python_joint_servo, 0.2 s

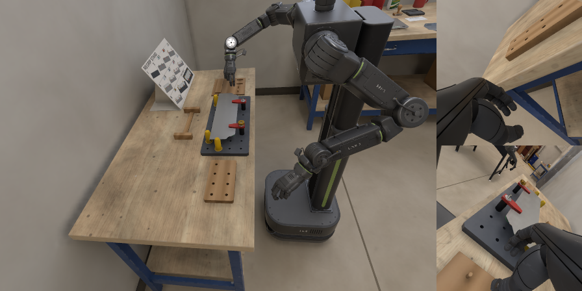R joints 59 73 -82 102 114 -56 -75, 412 -278 933, 0 1 -100, 2 100 1, 44, tips 13 11 105, 20 68 105, 5 67 105, -8 34 55, -18 33 50. L joints -61 8 31 130 14 -31 23, 193 422 848, 15 9 -99, -85 -50 -17, 22, tips 13 -22 104, 20 -57 105, 5 -57 105, -8 -34 55, -18 -33 50. Torso joints 807. Base. Camera 278 945 1593, 16 -72 -68, -99 -12 -11
right.servo_j([1.035, 1.268, -1.431, 1.789, 1.995, -0.969, -1.313])
right.gripper.move(0.044)
right.move_thumb(0.013, 0.011, 0.105)
right.move_index(0.020, 0.068, 0.105)
right.move_middle(0.005, 0.067, 0.105)
right.move_ring(-0.008, 0.034, 0.055)
right.move_little(-0.018, 0.033, 0.050)
left.servo_j([-1.060, 0.144, 0.543, 2.265, 0.246, -0.546, 0.407])
left.gripper.move(0.022)
left.move_thumb(0.013, -0.022, 0.104)
left.move_index(0.020, -0.057, 0.105)
left.move_middle(0.005, -0.057, 0.105)
left.move_ring(-0.008, -0.034, 0.055)
left.move_little(-0.018, -0.033, 0.050)
torso.move(0.807)
base.move(0.000, 0.000, 0.000)

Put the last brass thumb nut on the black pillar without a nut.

right.servo_j([1.003, 1.286, -1.392, 1.581, 2.101, -1.087, -1.548])
right.move_thumb(0.012, 0.011, 0.105)
right.move_index(0.021, 0.067, 0.105)
right.move_middle(0.005, 0.067, 0.106)
left.servo_j([-1.059, 0.143, 0.543, 2.265, 0.245, -0.547, 0.407])
left.move_thumb(0.013, -0.022, 0.105)
left.move_index(0.020, -0.056, 0.105)
left.move_middle(0.005, -0.057, 0.106)
left.move_ring(-0.009, -0.034, 0.055)
left.move_little(-0.018, -0.033, 0.049)
